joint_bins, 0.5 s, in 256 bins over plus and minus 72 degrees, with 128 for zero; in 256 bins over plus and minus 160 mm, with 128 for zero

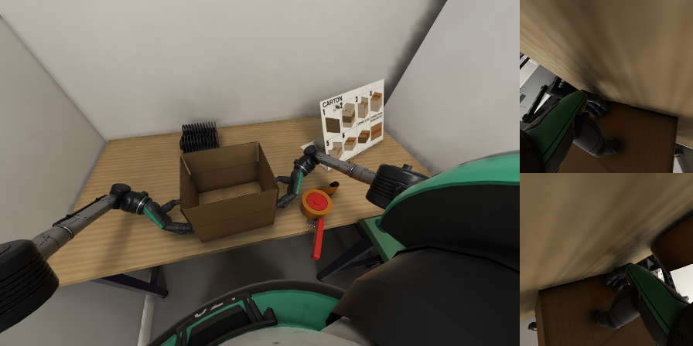R joints 37 41 -52 48 120 -97 110, 413 -217 851, 11 99 0, -74 8 -67, 58, tips 17 13 124, 20 82 126, 4 90 125, -12 88 122, -28 90 109. L joints 58 18 -91 29 142 -93 105, 444 67 853, -10 -99 -1, 73 -8 67, 60, tips 15 -10 124, 21 -86 125, 4 -85 125, -13 -88 122, -28 -90 109. Torso joints 356. Base. Camera 87 -31 1409, 59 -26 -77, -39 -92 1

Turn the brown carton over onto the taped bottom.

129 126 127 123 127 127 126 169 128 125 128 128 130 128 128 128 128 128 128 128 128 128 128 127 124 128 120 128 125 126 169 128 129 128 128 128 128 128 128 128 128 128 128 128 128 128 128 128 128 128
